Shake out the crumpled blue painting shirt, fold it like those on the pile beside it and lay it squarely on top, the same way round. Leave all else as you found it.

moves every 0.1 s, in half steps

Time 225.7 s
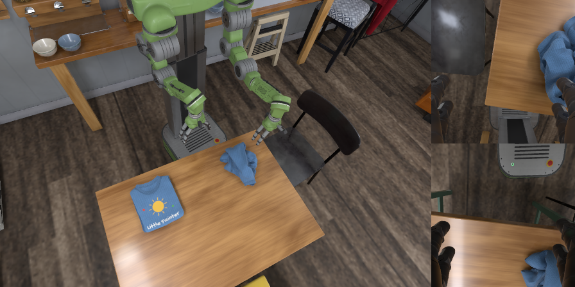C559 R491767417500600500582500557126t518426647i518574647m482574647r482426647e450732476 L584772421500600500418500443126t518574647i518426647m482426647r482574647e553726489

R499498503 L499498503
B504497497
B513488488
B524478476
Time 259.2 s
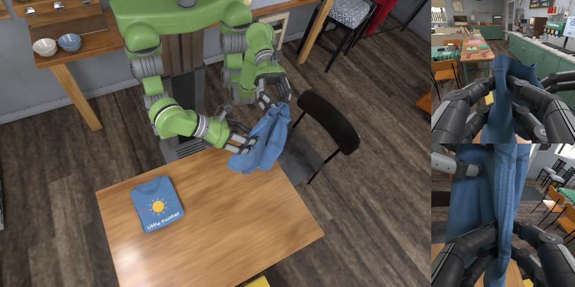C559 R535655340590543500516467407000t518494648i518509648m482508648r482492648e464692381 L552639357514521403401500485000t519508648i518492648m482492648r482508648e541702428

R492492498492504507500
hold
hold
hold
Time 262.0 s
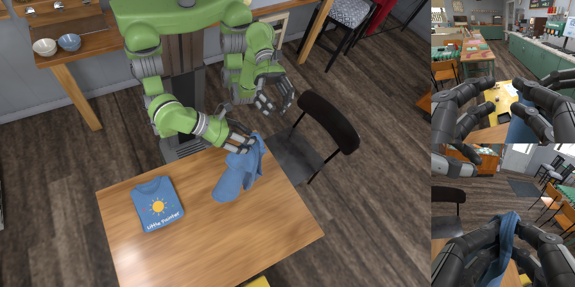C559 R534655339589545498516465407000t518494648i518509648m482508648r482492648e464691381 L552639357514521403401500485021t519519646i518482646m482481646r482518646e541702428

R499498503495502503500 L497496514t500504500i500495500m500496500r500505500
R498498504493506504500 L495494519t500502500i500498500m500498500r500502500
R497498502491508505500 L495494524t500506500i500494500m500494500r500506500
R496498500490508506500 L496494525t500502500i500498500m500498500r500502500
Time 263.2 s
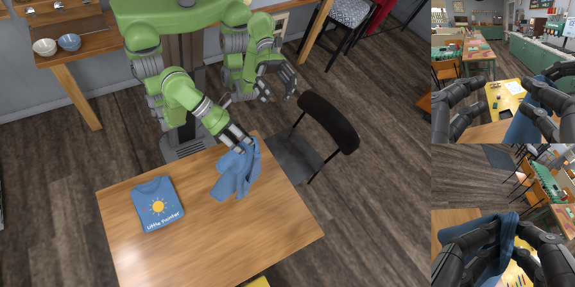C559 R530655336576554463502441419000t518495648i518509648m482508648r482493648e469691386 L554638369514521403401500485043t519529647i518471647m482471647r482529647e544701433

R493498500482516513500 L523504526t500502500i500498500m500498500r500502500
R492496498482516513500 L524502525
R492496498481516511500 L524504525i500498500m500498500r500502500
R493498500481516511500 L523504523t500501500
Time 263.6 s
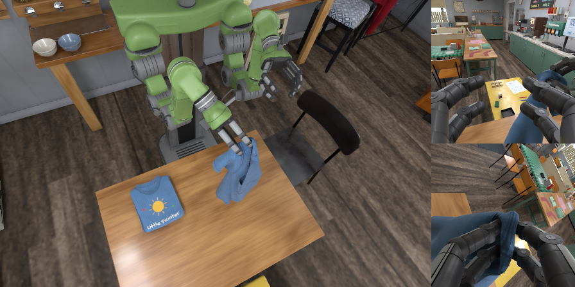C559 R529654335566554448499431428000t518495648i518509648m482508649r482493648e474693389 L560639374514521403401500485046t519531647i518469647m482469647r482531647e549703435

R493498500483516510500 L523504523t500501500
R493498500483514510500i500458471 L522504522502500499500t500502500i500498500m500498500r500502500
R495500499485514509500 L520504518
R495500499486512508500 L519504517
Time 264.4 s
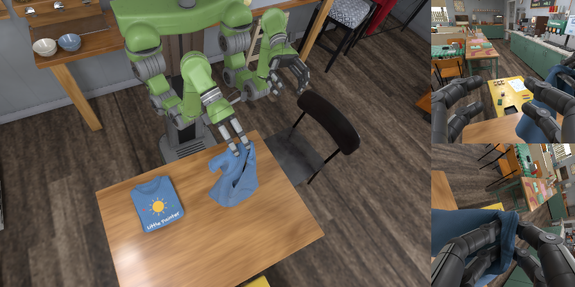C559 R527654333553551432497421439000t518495648i518509648m482508649r482493648e481696392 L566641379514522403401500485050t519533647i518467647m482467647r482533646e558704438

hold
hold
L499498503
hold
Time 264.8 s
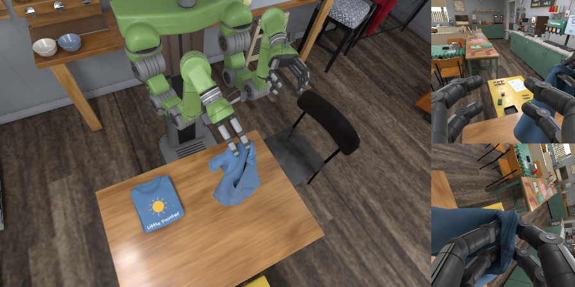C559 R527654333553551432497421439000t518495648i518509648m482508649r482493648e481697392 L566641379514522403401500485050t519533647i518467647m482467647r482533646e557704438

hold
hold
hold
hold
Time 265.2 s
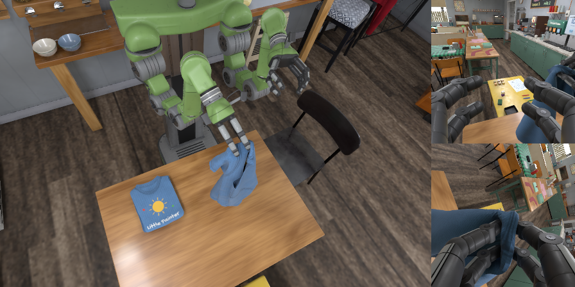C559 R527654333553551432497421439000t518495648i518509648m482508649r482493648e481697392 L566641379514522403401500485050t519533647i518467647m482467647r482533646e557704438

hold
hold
hold
hold
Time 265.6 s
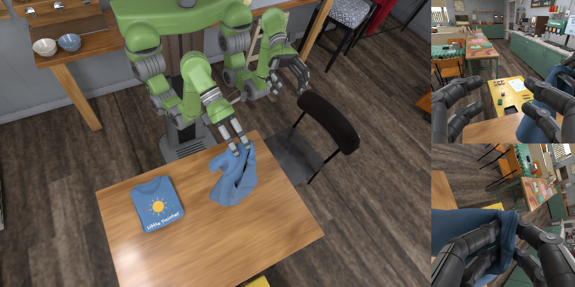C559 R527654333553551432497421439000t518495648i518509648m482508649r482493648e481697392 L566641379514522403401500485050t519533647i518467647m482467647r482533646e557704438

hold
hold
hold
hold
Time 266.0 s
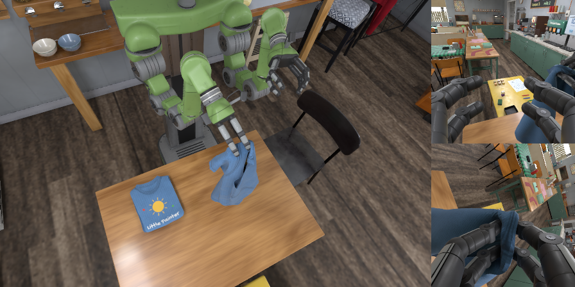C559 R527654333553551432497421439000t518495648i518509648m482508649r482493648e481697392 L566641379514522403401500485050t519533647i518467647m482467647r482533646e557704438

hold
hold
hold
hold
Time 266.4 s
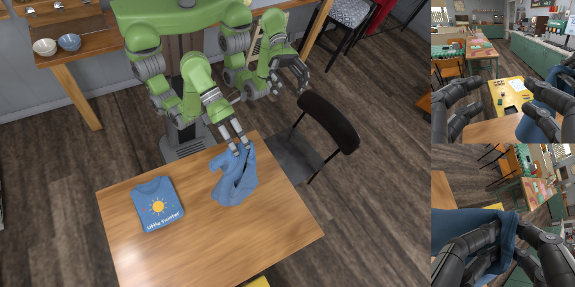C559 R527654333553551432497421439000t518495648i518509648m482508649r482493648e481697392 L566641379514522403401500485050t519533647i518467647m482467647r482533646e557704438

hold
hold
hold
hold
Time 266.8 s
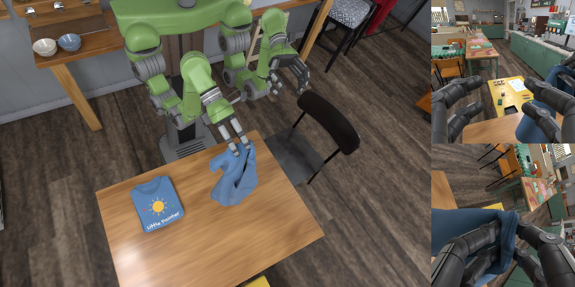C559 R527654333553551432497421439000t518495648i518509648m482508649r482493648e481697392 L566641379514522403401500485050t519533647i518467647m482467647r482533646e557704438

hold
hold
hold
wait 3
R498500504
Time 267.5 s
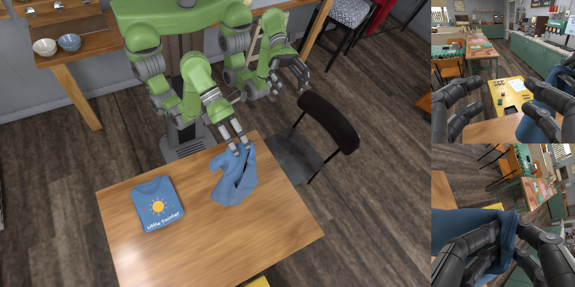C559 R527654333553551432497421439000t518495648i518509648m482508649r482493648e481697392 L566641379514522403401500485050t519533647i518467647m482467647r482533646e557704438

L498500501
hold
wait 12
L498500504
hold
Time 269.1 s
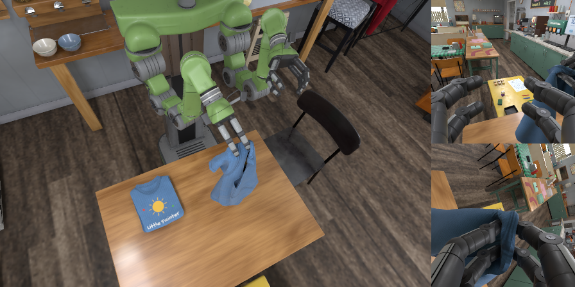C559 R527655333553551432497421439000t518495648i518509648m482508649r482493648e481697392 L566641379514522403401500485050t519533647i518467647m482467647r482533646e557704438

hold
hold
R498494504 L497494502
R497484502e501486497 L497486502e499488498
R497472502e501474497 L499472503e502476499
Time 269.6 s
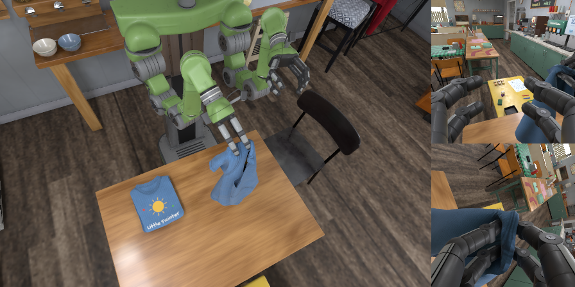C559 R527653333553551432497421439000t518495648i518509648m482508649r482493648e481695392 L566640379514522403401500485050t519533647i518467647m482467647r482533646e557703438

R498460504e501462497 L499460503e502462499
R498450504e502452499 L498450504e501452497
R498446504e501450497 L498448504e501450497
R497450502e501452497 L497450502e501454497
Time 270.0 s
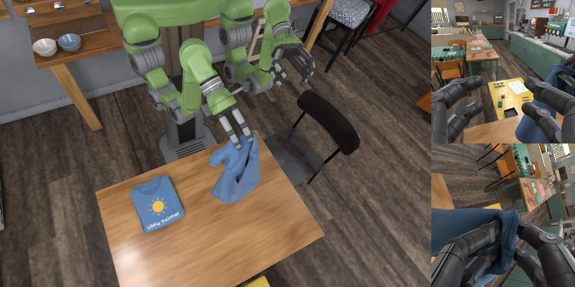C559 R527643333553551432497421439000t518495648i518509648m482508649r482493648e481686392 L566630379514522404401500485050t519533647i518467647m482467647r482533646e558693438

R498452501e501454497 L497452502e501454497
R498454501e500456500 L498454501e499458498
R499454503e500456500 L498454501e500456500
R498452504e501454497 L498452504e502454499
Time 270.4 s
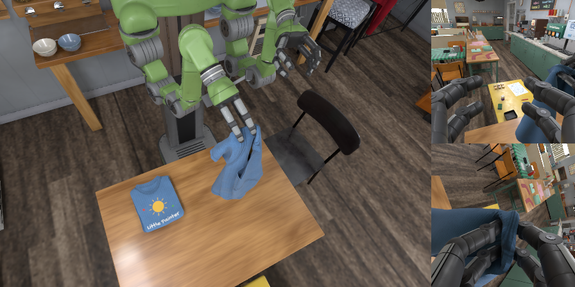C559 R527633333553551432497421439000t518495648i518509648m482508649r482493648e481675392 L566620379514522404401500485050t519533647i518467647m482467647r482533646e558683438

R498454504e501458497 L498456504e501458497
R498458504e501462497 L498460504e500462500
R498462504e501464497 L497460502e500464500
R497460502e499462498 L497460502e501462497
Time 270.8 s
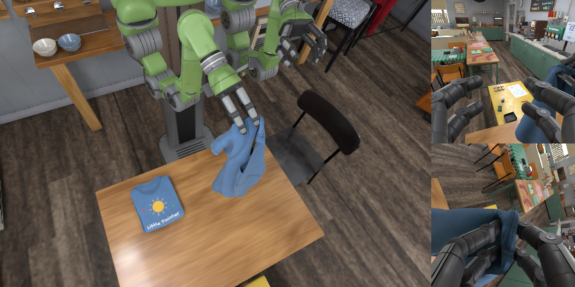C559 R527624333553551432497421439000t518495648i518509648m482508649r482493648e481667392 L566611379514522403401500485050t519533647i518467647m482467647r482533646e558674438

R497460502e499462498 L498460504e501462497
R497464502e501466497 L498466504e500468500
R498474504e500476500 L498476504e499476503
Re500488500 L498486501e498488501
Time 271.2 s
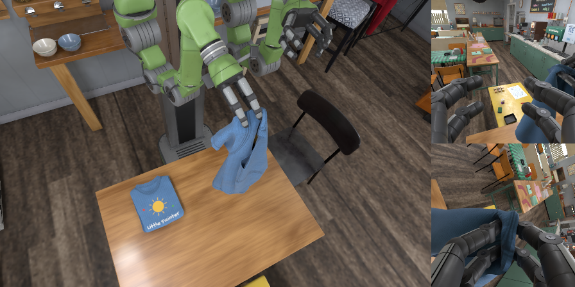C559 R527617333553551432497421439000t518495648i518509648m482508649r482493648e481660392 L566604379514522404401500485050t519533647i518467647m482467647r482533646e557667438

Le501498497
Re502500499 Le501500497
hold
L498498504
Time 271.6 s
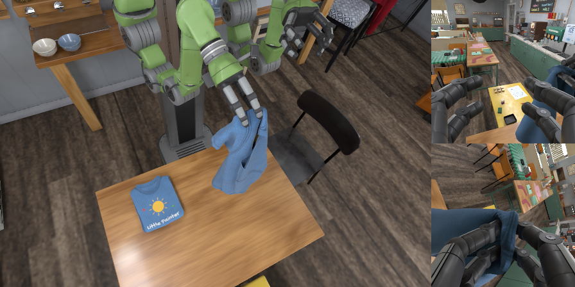C559 R527617333553551432497421439000t518495648i518509648m482508649r482493648e481659393 L566604379514522404401500485050t519533647i518467647m482467647r482533646e557667438

hold
hold
hold
hold
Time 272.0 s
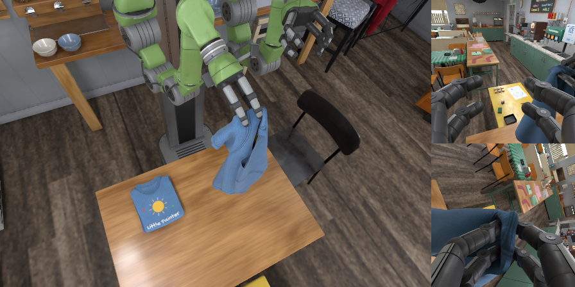C559 R527617333553551432497421439000t518495648i518509648m482508649r482493648e481659393 L566604379514522403401500485050t519533647i518467647m482467647r482533646e557667438

R498498501
hold
R498502501499496505500
R498508501497492511500
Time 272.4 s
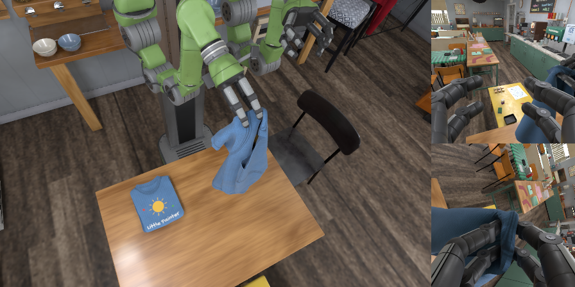C559 R527618333553551433499421439000t518495648i518509648m482508649r482493648e481659392 L566604379514522403401500485050t519533647i518467647m482467647r482533646e557667438

R498510501498490515500
R497512499497488518500
R499514498497486518500
R499514498496486521500e494492501 Le502500496
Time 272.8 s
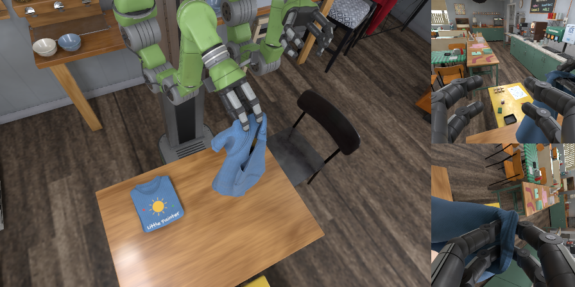C559 R527621332552557437517421442000t518495648i518509648m482508649r482493648e480658392 L566604379514522403401500485050t519533647i518467647m482467647r482533646e557667438

R499514498496484521500
R500516500495482524500
R499518498496482525500
R501516497495482524500
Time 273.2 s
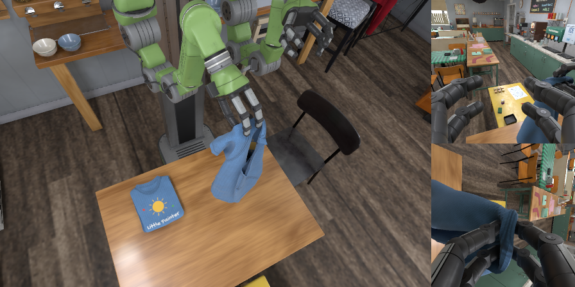C559 R528625332549565441538424448000t518495648i518509648m482508649r482493648e479656392 L566604379514522403401500485050t519533647i518467647m482467647r482533646e558667438

R501518497495482526500
R501520497495482526500
R502518499495480526500
R500518500496480528500
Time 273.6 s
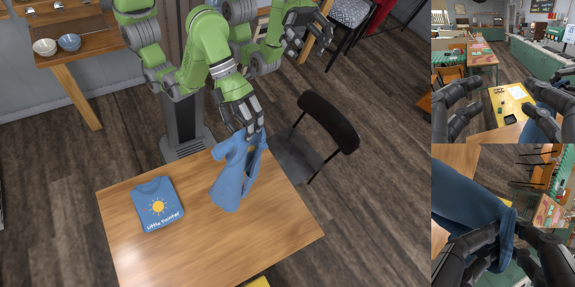C559 R528630331543572445560432458000t518495648i518509648m482508648r482493648e480654392 L566604379514522403401500485050t519533647i518467647m482467647r482533646e558667438

R499518498496480528500
R501518497496480528500
R501518497496480528500
R502516499495480526500
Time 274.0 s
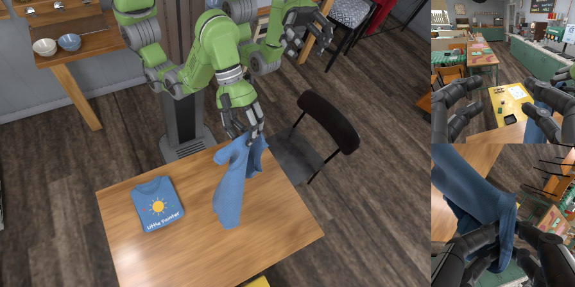C559 R529635330535579449578445470000t517495648i518509648m482508648r482493648e482652392 L566604379514522403401500485050t519533647i518467647m482467647r482533646e558667438

R502516499495480526500
R500514500495482526500
R500514500495482526500
R500514500495482526500
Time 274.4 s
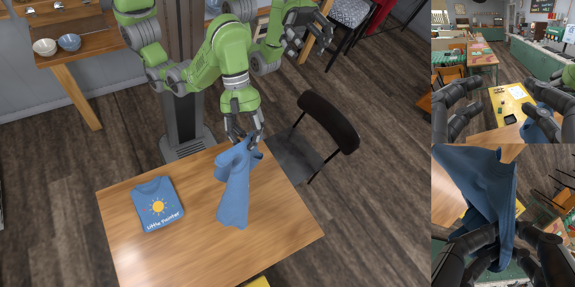C559 R529638329526583451591462484000t517495648i518509648m482508648r482493648e483650394 L566604379514522403401500485050t519533647i518467647m482467647r482533646e557667438

R499514498496480521500
R499512498498476515500
R499512498499474514500
R498510497499474514500
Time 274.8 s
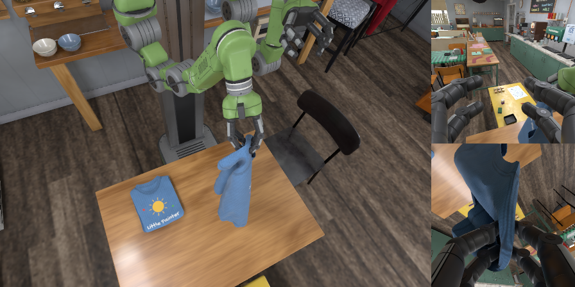C559 R529642328524586454596474501000t517495648i518509648m482508648r482493648e484649394 L566604379514522403401500485050t519533647i518467647m482467647r482533646e558667438

R498510497501472513500
R499512498501472513500
R500512500499474514500
R500512500499474514500
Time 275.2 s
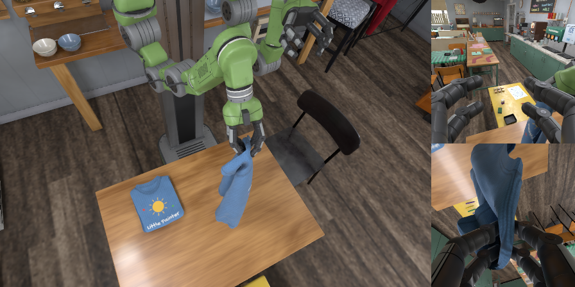C559 R530645327523588459597484521000t517495648i518509648m482508648r482493648e483648392 L566604379514522403401500485050t519533647i518467647m482467647r482533646e558667438

R499512498499472514500
R499510498499472514500
R499510498501474513500m500459471
R499510498501474513500
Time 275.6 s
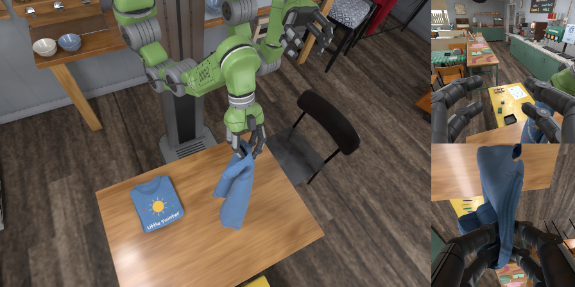C559 R530648326521591464592494540000t517495648i518509648m482508648r482493648e483646391 L566604379514522403401500485050t519533647i518467647m482467647r482533646e558667438

R499510498499474514500
R500510500499474514500
R500506500498474513500
R498506501500474512500
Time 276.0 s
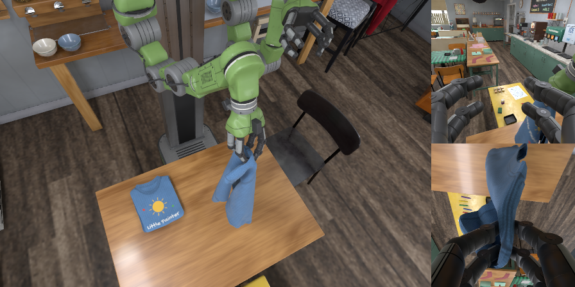C559 R531650325519593467582504557000t517495648i518509648m482508648r482493648e484645391 L566604379514522403401500485050t519533647i518467647m482467647r482533646e557667438

R498506501501474513500
R498506501499474514500
R498504501499474514500
R498504501498474513500
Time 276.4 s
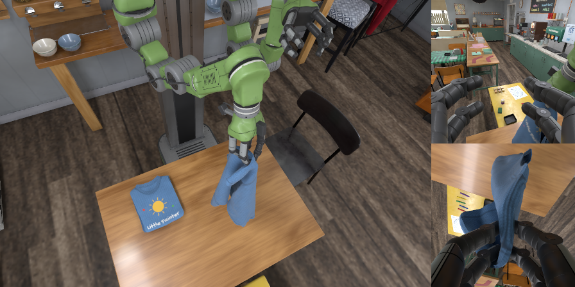C559 R531651325515595471569511572000t517495648i518509648m482508648r482493648e484642390 L566604379514522403401500485050t519533647i518467647m482467647r482533646e557667438

R499502503499474510500
R498502504498474508500
R495500503496472509500
R497502502496470509500
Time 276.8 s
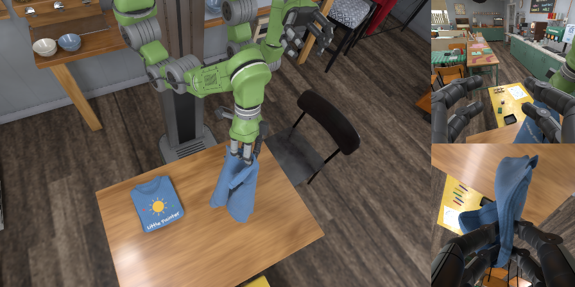C559 R531652325514595472551517584000t517495648i518509648m482508648r482493648e484641390 L566604379514522403401500485050t519533647i518467647m482467647r482533646e558667438

R498502504498470508500
R497502502498472508500
R497502502496470509500
R498502504496470509500
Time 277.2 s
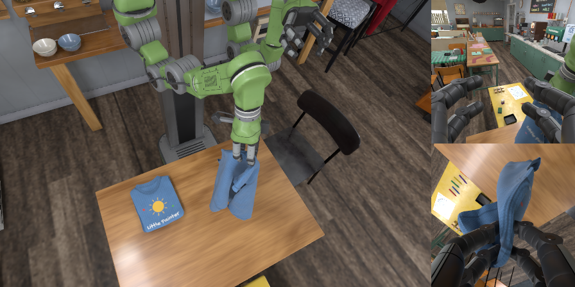C559 R531653325513595473530522593000t517495648i518509648m482508648r482493648e484641390 L566604379514522403401500485050t519533647i518467647m482467647r482533646e558667438

R498500504498472508500
R498500504498472508500
R497500502497472507500
R498500504497472507500
